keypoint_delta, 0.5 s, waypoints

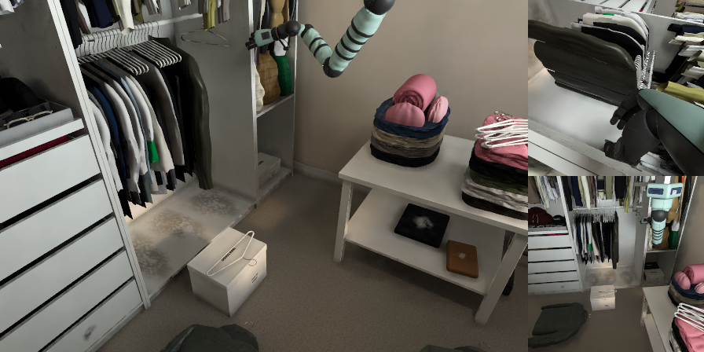R -67 417 1910, -53 41 74, -81 0 -58, 30, tips 15 24 124, 22 69 126, 5 69 125, -11 40 66, -27 38 59. Base. Camera 1549, -1 54 84, 100 2 0

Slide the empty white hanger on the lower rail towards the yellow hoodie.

R393484572495501498491501489t500500500i500500500m500500500r500500499l500500499 B500500500
